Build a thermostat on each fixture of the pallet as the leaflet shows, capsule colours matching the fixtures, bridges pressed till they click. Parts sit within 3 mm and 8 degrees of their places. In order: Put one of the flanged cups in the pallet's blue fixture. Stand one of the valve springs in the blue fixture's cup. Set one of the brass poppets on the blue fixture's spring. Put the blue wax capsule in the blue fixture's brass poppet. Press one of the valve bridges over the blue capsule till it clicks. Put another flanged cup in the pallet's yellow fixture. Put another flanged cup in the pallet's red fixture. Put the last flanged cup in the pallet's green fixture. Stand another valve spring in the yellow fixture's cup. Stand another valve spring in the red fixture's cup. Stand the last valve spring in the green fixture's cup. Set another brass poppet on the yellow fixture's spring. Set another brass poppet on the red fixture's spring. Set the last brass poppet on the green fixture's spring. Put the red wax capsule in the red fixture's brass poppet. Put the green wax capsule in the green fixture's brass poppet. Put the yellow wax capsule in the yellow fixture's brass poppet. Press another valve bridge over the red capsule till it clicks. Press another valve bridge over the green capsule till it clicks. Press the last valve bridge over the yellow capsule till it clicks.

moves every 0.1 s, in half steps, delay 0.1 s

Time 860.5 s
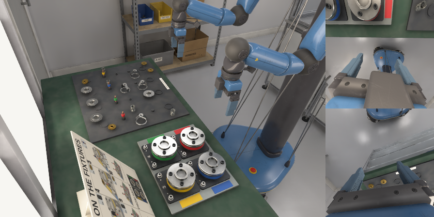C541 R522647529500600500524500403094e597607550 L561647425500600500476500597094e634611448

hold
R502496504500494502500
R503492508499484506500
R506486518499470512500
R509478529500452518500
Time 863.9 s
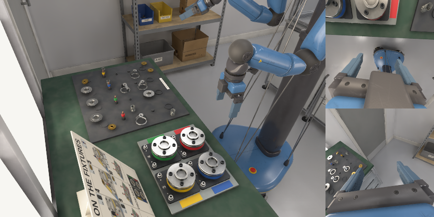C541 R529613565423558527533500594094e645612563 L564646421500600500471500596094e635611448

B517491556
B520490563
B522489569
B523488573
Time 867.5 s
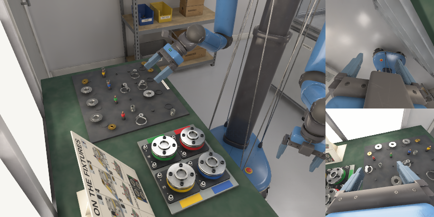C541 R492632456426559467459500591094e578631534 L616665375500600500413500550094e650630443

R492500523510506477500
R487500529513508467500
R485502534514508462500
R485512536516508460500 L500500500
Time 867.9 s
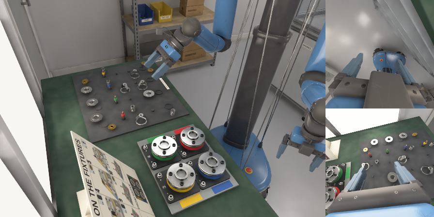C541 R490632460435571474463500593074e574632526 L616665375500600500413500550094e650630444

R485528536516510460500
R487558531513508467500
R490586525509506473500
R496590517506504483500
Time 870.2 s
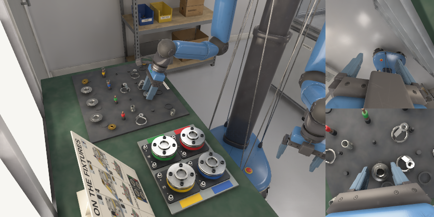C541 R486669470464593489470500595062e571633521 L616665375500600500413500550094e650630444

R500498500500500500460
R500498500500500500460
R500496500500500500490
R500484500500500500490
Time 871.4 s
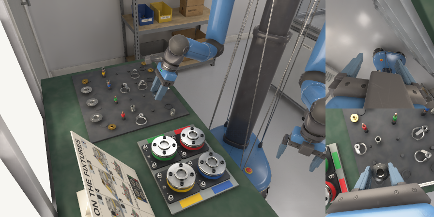C541 R498655448464592488467499594048e564633514 L616665375500600500413500550094e650630444

R561496389498494498500
R561494387498494498500
R561494387500494498500
R561494387500494500500
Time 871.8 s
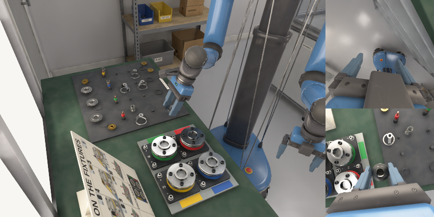C541 R512654423465593486463499593048e560631500 L616665375500600500413500550094e650630444

R559494388498494500500
R561494387498494498500
R561494389500494498500
R559494390500494500500
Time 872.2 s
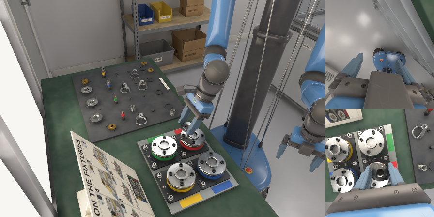C541 R526653398465593485459499591048e560625481 L616665375500600500413500550094e650630444

R558494392498494500500
R551498404498494498500
R541504424498494498500
R525508451
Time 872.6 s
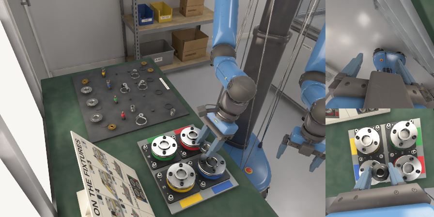C541 R539652375466593484455499589048e563614463 L616665375500600500413500550094e650630444

R512510477
R503508492
R500504498
hold
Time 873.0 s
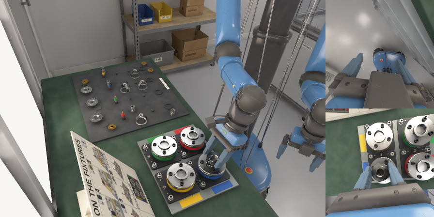C541 R543654368467593483454500589048e565610457 L616665375500600500413500550094e650630444

hold
R500500500
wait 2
R499502508
R499506512
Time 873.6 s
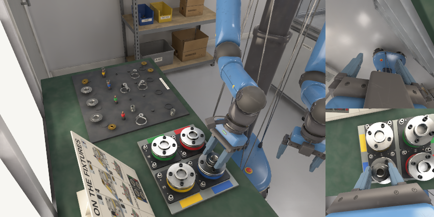C541 R543654368467593483454500589048e565610457 L616665375500600500413500550094e650630444

R499514510
R498518504
R500518502
R500514500
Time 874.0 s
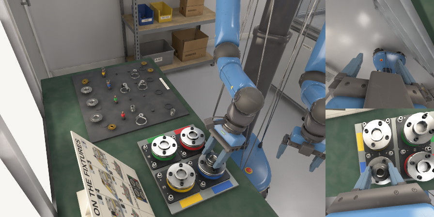C541 R542657370467593483454500589048e565612459 L616665375500600500413500550094e650630444

R500510500
hold
hold
R500498500500500500512
hold
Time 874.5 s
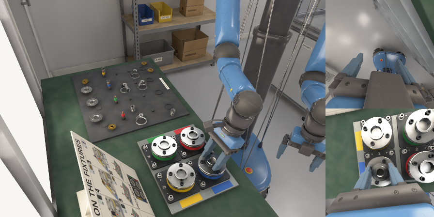C541 R542659370467593483454500589048e565612459 L616665375500600500413500550094e650630444

hold
hold
hold
R500500502
R500498502
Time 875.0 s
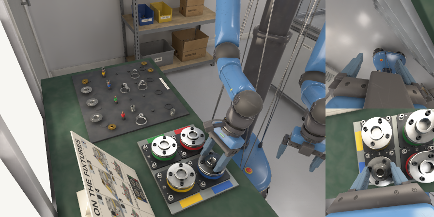C541 R542659370467593483454500589060e565612459 L616665375500600500413500550094e650630444

R500488502
R494476505500500500472
R478470522
R458472544
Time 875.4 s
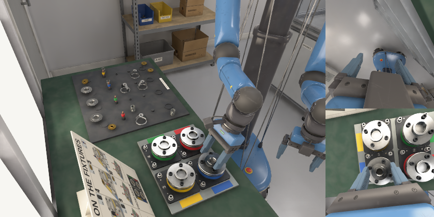C541 R541656371467593483454500589060e564612460 L616665375500600500413500550094e650630444

R435482569500502502500
R418492585
R413500591500502502500
R413502591498504502500
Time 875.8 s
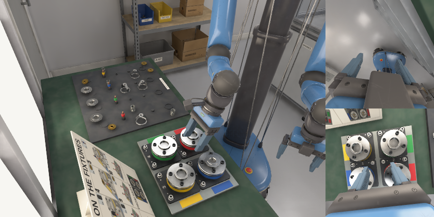C541 R526652386466592482454500589060e560619470 L616665375500600500413500550094e650630444

R413502591
R413502591500502504500
R413502591500504504500
R413504591
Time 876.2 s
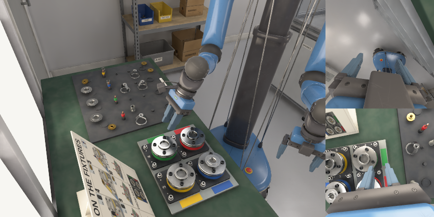C541 R506653407464592482456500590032e555626486 L616665375500600500413500550094e650630444

R411504591500502502500
R411504591500504502500
R413502591
R416504589500502502500
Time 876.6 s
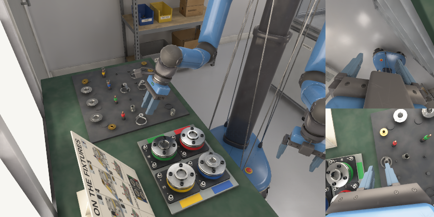C541 R486654427463591483458500591032e552629497 L616665375500600500413500550094e650630444

R427508576500502504500
R444514560500502504500
R466516538500502502500
R485514516
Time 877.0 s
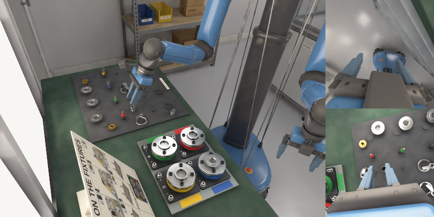C541 R471656443461591483459500591032e550630503 L616665375500600500413500550094e650630444

R496510504
hold
R500500500
R500500500
hold
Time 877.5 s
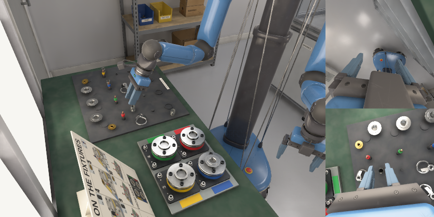C541 R470658444461591483460500591032e550630504 L616665375500600500413500550094e650630444

hold
hold
R500508500
R500516500
R500526500
